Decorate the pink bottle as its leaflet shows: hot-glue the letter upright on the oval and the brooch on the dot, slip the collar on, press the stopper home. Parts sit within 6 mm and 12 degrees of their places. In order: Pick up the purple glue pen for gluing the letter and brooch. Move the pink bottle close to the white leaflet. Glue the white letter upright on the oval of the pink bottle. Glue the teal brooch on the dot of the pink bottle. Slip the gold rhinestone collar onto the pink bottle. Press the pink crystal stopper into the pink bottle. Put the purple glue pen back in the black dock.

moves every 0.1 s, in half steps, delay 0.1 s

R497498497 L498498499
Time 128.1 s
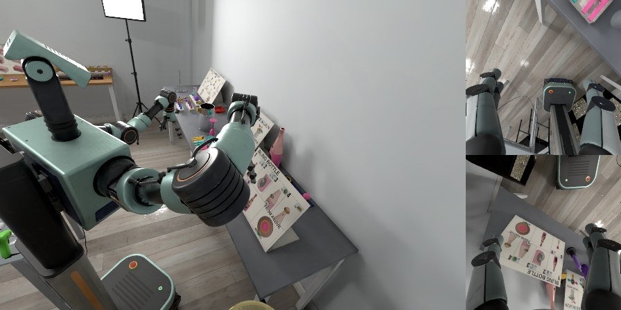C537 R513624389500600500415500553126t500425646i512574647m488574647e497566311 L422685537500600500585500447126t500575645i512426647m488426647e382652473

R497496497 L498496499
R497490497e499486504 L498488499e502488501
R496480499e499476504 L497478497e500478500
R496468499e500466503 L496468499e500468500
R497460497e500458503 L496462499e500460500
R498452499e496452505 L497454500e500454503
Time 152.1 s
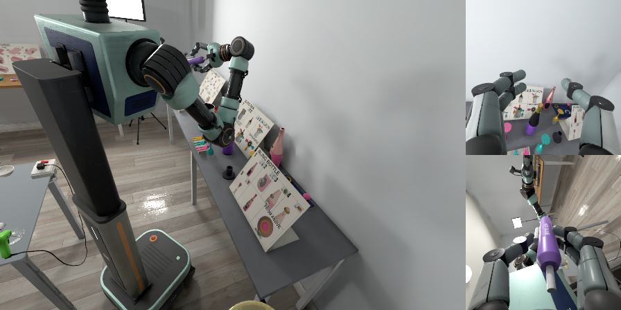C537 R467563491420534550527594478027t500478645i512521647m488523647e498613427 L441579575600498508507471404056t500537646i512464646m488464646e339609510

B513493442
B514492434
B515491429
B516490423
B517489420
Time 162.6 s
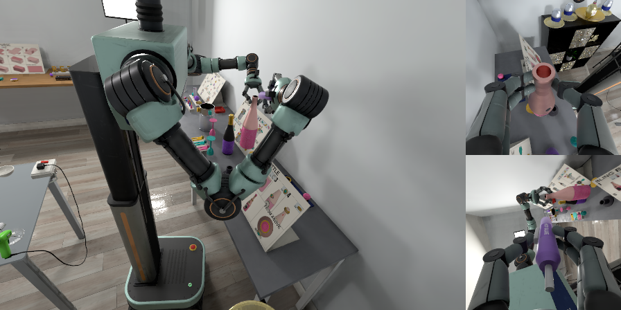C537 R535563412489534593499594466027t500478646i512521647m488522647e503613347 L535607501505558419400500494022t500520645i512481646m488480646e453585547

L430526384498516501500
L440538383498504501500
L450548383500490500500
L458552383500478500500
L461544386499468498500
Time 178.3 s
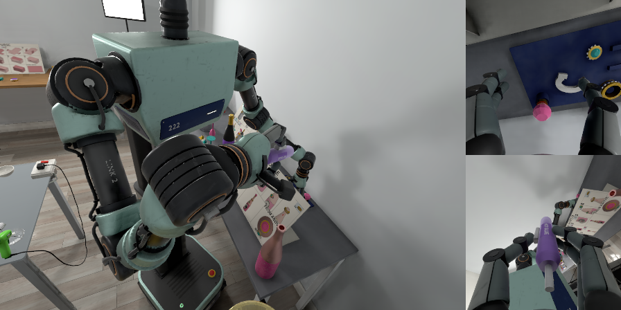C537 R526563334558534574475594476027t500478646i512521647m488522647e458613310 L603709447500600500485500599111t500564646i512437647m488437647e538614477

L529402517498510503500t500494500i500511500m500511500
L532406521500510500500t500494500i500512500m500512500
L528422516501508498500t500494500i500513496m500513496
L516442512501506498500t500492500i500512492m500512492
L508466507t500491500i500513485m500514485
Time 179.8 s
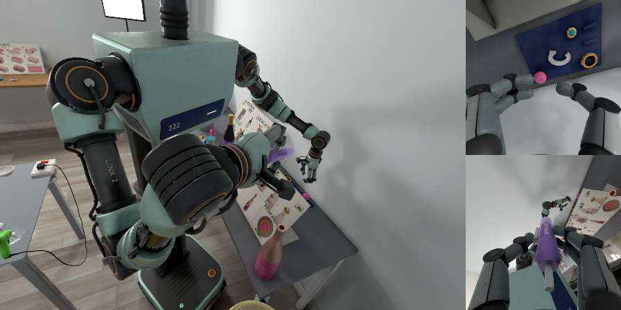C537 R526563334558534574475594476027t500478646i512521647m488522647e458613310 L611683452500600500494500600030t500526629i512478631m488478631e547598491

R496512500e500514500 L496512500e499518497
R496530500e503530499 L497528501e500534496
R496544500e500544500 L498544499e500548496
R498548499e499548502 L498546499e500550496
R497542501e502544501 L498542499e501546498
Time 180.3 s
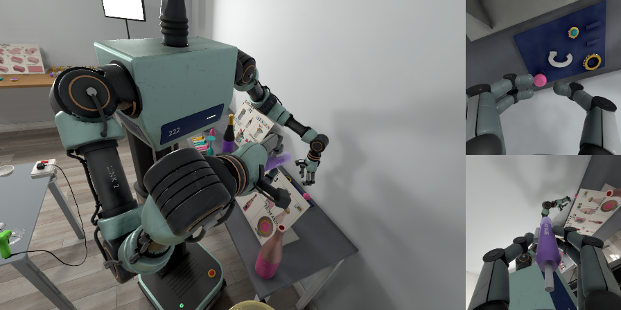C537 R526569334558534574475594476027t500478646i512521647m488522647e458618311 L611688452500600500494500600027t500523629i512478631m488478631e547604491

R496528500e506534497 L497526501e503534502
L497512501
hold
L497496501
hold
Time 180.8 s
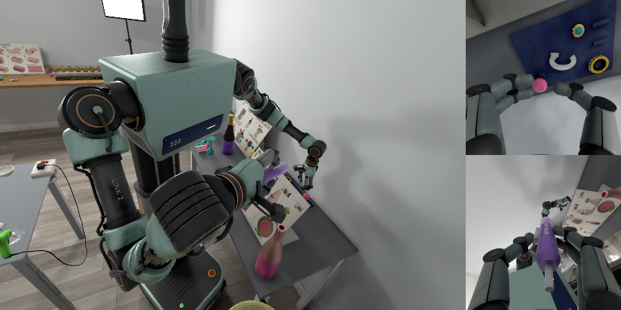C537 R526576334558534574475594476027t500478646i512521647m488522647e458625310 L612695452500600500494500600027t500523629i512478631m488478631e547611491

hold
L493516512
L490536524502500501500
L485556533500498500500
L485566533
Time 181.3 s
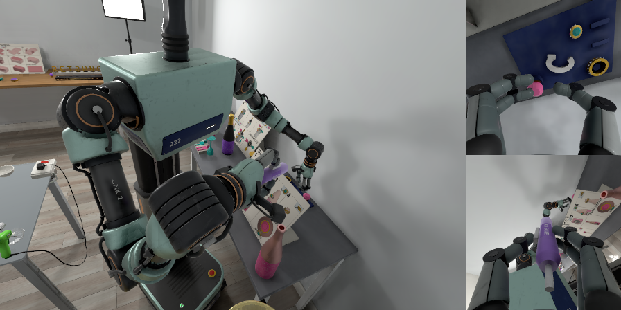C537 R526576334558534574475594476027t500478646i512521647m488522647e458625310 L611700455499600501494499600027t500523629i512478631m488478631e546612491

L487568522499498497500
L493560508
L496552500
L497548498
L498538499
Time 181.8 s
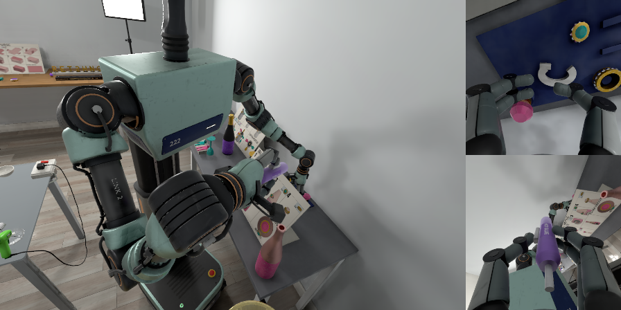C537 R526576334558534574475594476027t500478646i512521647m488522647e458625310 L609717459500600500492500600027t500523629i512478631m488478631e542620484

L497528501
L497514501
hold
L498498499
hold
hold
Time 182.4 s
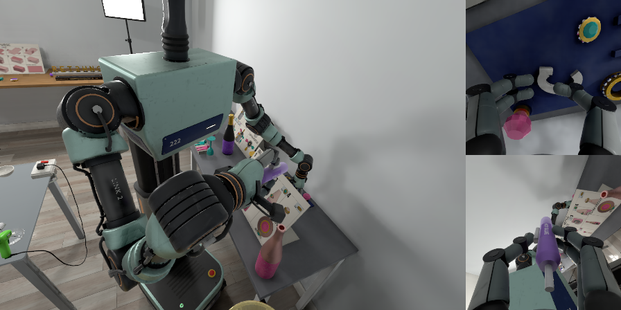C537 R526576334558534574475594476027t500478646i512521647m488522647e458625310 L609722459500600500493500600027t500523629i512478631m488478631e542624479

L497502501500498500500
L497504501
L497508501500498500500
L499508502500498500500
L497510501500496500500
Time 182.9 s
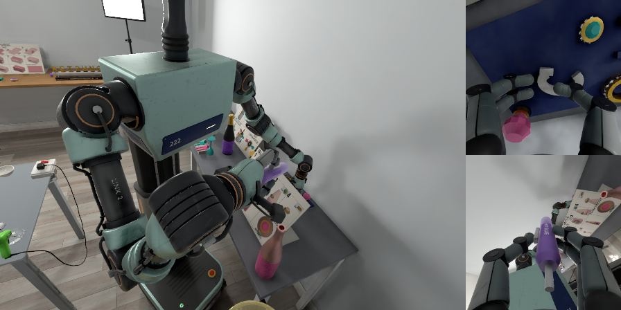C537 R526576334558534574475594476027t500478646i512521647m488522647e458625310 L609723458500600500491500600027t500523629i512478631m488478631e542624478

L500508500
L498508499
L497508501
L497510501
L497508501
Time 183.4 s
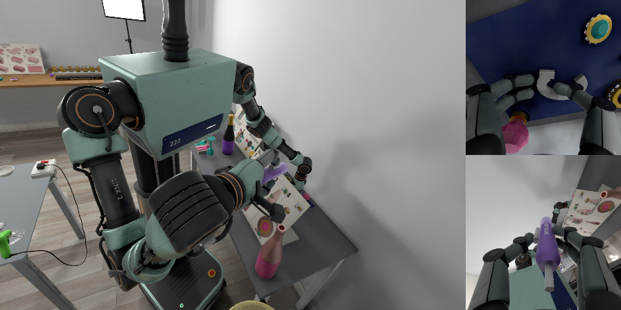C537 R526576334558534574475594476027t500478646i512521647m488522647e458625310 L609726459500600500490500599027t500523629i512478631m488478631e543625475

L498508499
L497508501
L497508501
L497496501
hold
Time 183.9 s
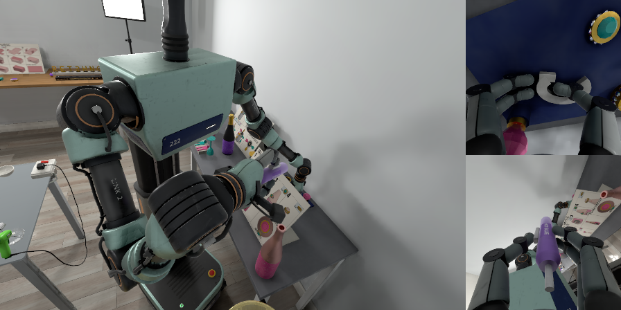C537 R526576333559534574475594476027t500478646i512521647m488522647e458625310 L609729458500600500490500599027t500523629i512479630m488479630e544626473

L499498502
hold
hold
hold
Lt500498500i500504500m500504500
Lt500496500i500505500m500505500
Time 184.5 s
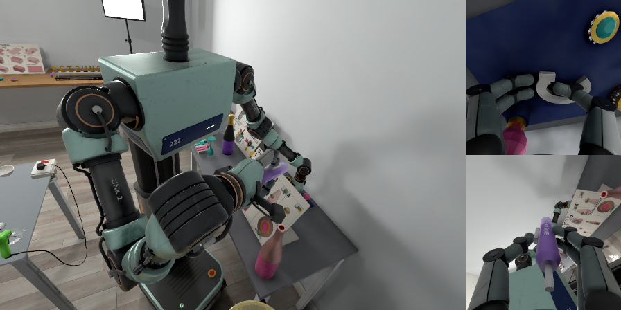C537 R526576334558534574475594476027t500478646i512521647m488522647e458625310 L609728459500600500490500599027t500523629i512479631m488479631e544626473

Li500505500m500505500
Lt500496500i500505500m500505500
Lt500497500i500505500m500505500
Lt500497500i500505500m500505500
Lt500496500i500505500m500505500
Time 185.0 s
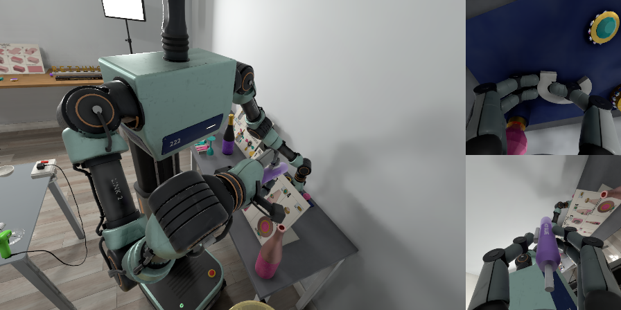C537 R526576334558534574475594476027t500478646i512521647m488522647e458625310 L609728459500600500490500599014t500517630i512486631m488486631e544626473

Lt500499500i500505500m500505500
Lt500500499i500501499m500501499
L497500501t500498498i500502498m500502498
hold
Lt500496498i500503499m500503499
L497500501
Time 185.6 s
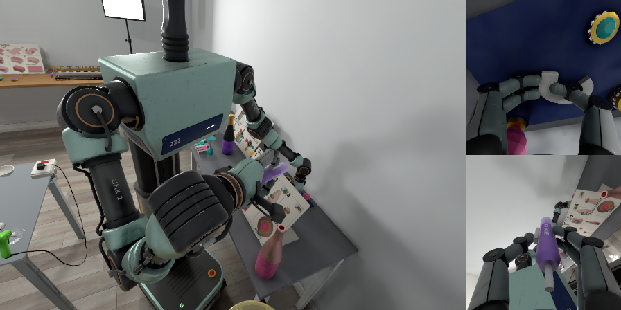C537 R526576334558534574475594476027t500478646i512521647m488522647e458625310 L609729459500600500490500599011t500517629i512489631m488489631e544626473

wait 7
R500520496504502505500 L497486501
R505546491508504509500 L497470501
R505574487514506515500 L498450499
R504594486517506519500 L496434495501506503500
R502612485517510522500 L487418479497528512500
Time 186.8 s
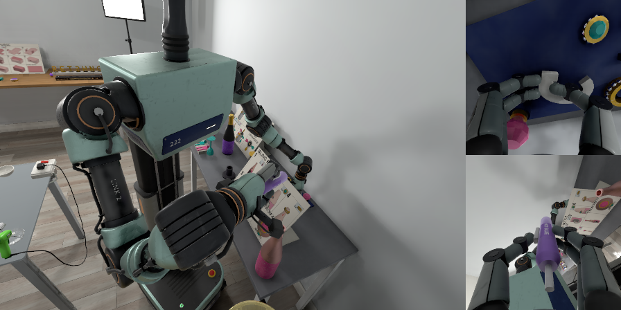C537 R527584332558534574469593482027t500478646i512521647m488522647e454629314 L609724459500600500490500599011t500517629i512489631m488489631e543624478

R503618483517514522500 L478406459493552524500
R500618484516516521500 L472394444486572531500
R499602486513514517500 L470392436479582532500
R496576491509510512500 L473392431473584526500
R495554497505508507500 L480390428470582520500
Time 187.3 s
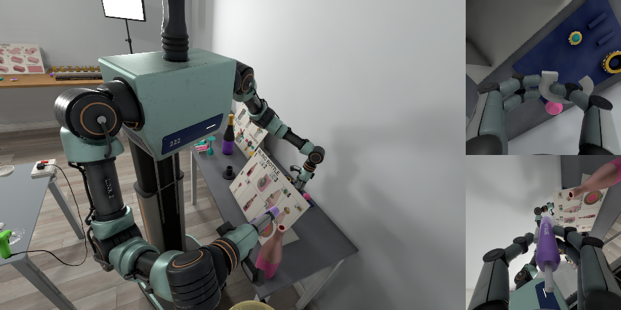C537 R528613328560534573451587500027t500478646i512521647m488522647e439637325 L603700448480598496535511593011t500517629i512489631m488489631e547617484

R494528499501506505500 L484390424465576512500
L486392420460568505500
R496498500500500500500 L482398416458560501500
L478404411455552497500
L469412406452544495500
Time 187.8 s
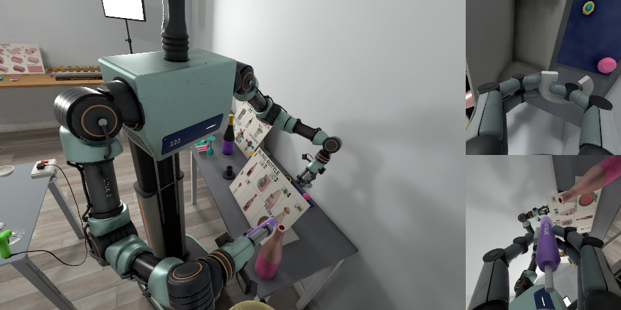C537 R528621328561534571448585504027t500478646i512521647m488522647e436638328 L599673428467593484581536546011t500517629i512489631m488489631e554612484

L461420403450538494500
R497496501 L451428402448532498500
L442436401446526501500
L436444403448518506500
L433450405447512511500
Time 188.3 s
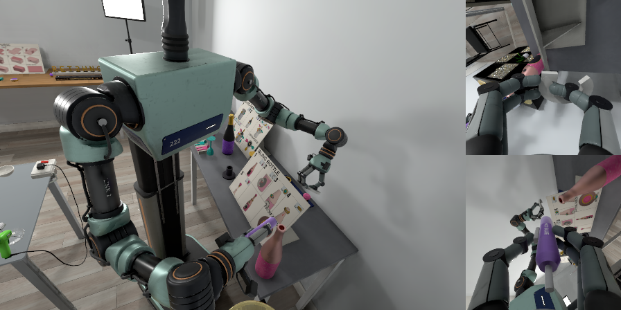C537 R528621328561534571448585504027t500478646i512521647m488522647e436638328 L589653402462582457591542499011t500517629i512489631m488489631e555611483

L430452406448504514500
L425454406448498518500
L423456406450492522500
L420456407453486526500
L418454410455482529500
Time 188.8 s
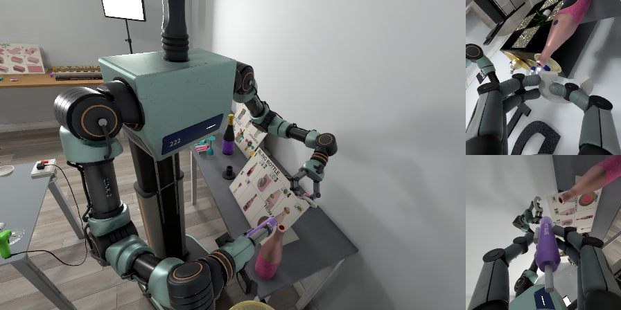C537 R528621328561534571448585504027t500478646i512521647m488522647e436638328 L572640376452550428585547476011t500517629i512489631m488489631e547621478

L421450417459480531500
L429442431462484529500
L440438449466488522500
L455444469472494512500t500497499i500502499m500502499
L469456486481498505500
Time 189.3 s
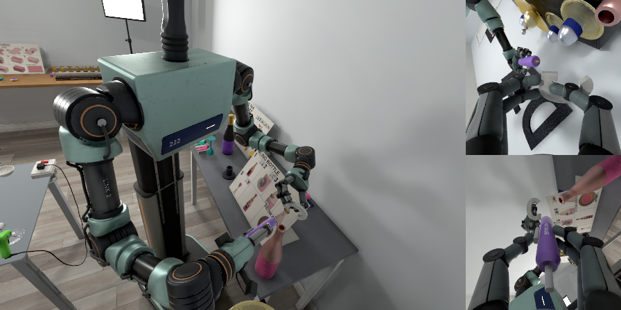C537 R528621327561534571448585504027t500478646i512521647m488522647e436638328 L553626356457509410576557469011t500517629i512489631m488489631e527635467

L485476498490502501500
hold
L499498502
hold
hold
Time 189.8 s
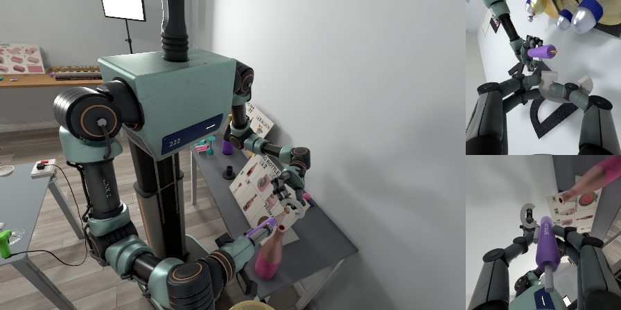C537 R528621327561534571448585504027t500478646i512521647m488522647e436638328 L550620354457500410575555464011t500517630i512489631m488489631e523637465

hold
R496498502
R496498502
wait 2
R500486504
R504472509
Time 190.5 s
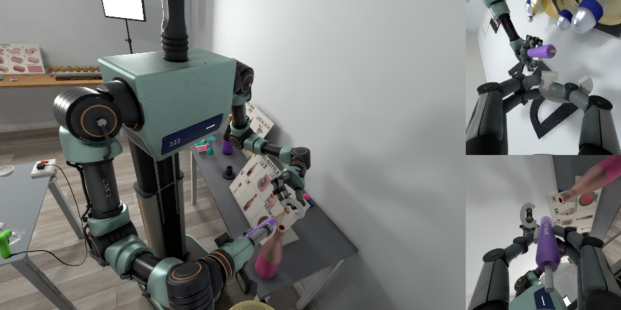C537 R528621327561534571448585504027t500478646i512521647m488522647e436638328 L550620354457500410575555464011t500517630i512489631m488489631e523637465

R510456515
R512450519
R513452521
R510464519
R508478518
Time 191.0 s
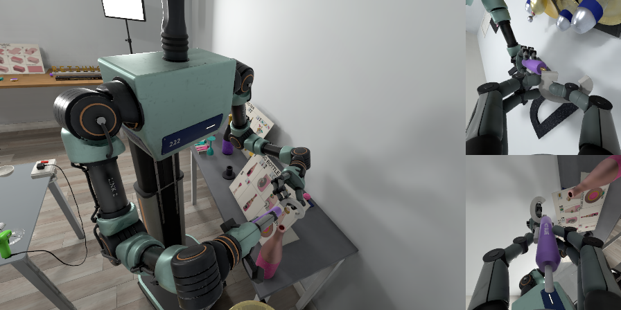C537 R530611331561534571448585504027t500478646i512521647m488522647e443638329 L550620354457500410575555464011t500517630i512489631m488489631e523637465

R506490517
R503496511
hold
hold
R497498501t500506498i500494498
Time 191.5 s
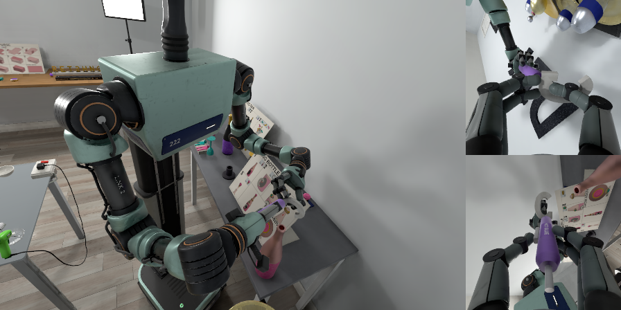C537 R532609334561534571448585504027t500478646i512521647m488522647e448638332 L550620354457500410575555464011t500517630i512489631m488489631e523637465

Rt500512497i500490497m500491498
Rt500517494i500485495m500487496
Rt500517494m500487496
Rt500516494i500486495m500486496
Ri500486495
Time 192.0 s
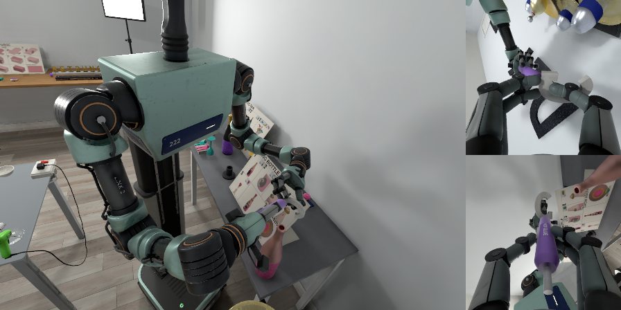C537 R532609334561534571448585504020t500482645i512518646m488520646e448638332 L550620354457500410575555464011t500517630i512489631m488489631e523637465

hold
hold
Rt500511496i500490497m500491497
Rt500508498i500492498m500493498
R500500500t500506498i500494498m500494498
R498500499t500505498i500494498m500495498
